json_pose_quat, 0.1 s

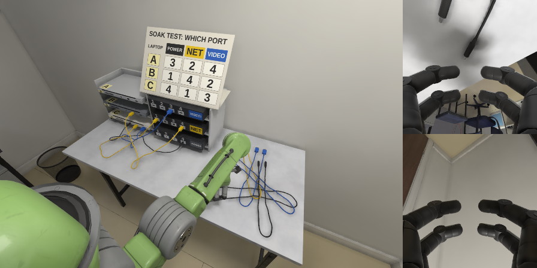R 509 -410 1102, 50 -35 -79, 57 82 0, 20, tips 18 -18 131, 18 18 130, -18 18 131, -18 -18 131. L 458 162 862, -25 24 -94, -69 -72 0, 25, tips 19 21 131, 18 -20 130, -18 -20 130, -18 20 130. Base. Head 25 41. Camera 109 35 1499, 68 32 -66, 42 -91 0
{"right": {"position": [0.509, -0.410, 1.102], "rotation": [0.310, 0.284, 0.902, -0.099], "gripper": 0.020, "thumb": [0.018, -0.018, 0.131], "index": [0.018, 0.018, 0.130], "middle": [-0.018, 0.018, 0.131], "ring": [-0.018, -0.018, 0.131]}, "left": {"position": [0.458, 0.162, 0.862], "rotation": [0.064, -0.914, 0.367, 0.163], "gripper": 0.025, "thumb": [0.019, 0.021, 0.131], "index": [0.018, -0.020, 0.130], "middle": [-0.018, -0.020, 0.130], "ring": [-0.018, 0.020, 0.130]}, "base": [0.000, 0.000, 0.000], "head": [0.433, 0.722]}

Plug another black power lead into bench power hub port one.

{"right": {"position": [0.510, -0.411, 1.102], "gripper": 0.021, "index": [0.018, 0.019, 0.130], "ring": [-0.018, -0.019, 0.130]}, "left": {"rotation": [0.064, -0.915, 0.365, 0.163], "thumb": [0.019, 0.020, 0.131], "index": [0.018, -0.021, 0.130]}}
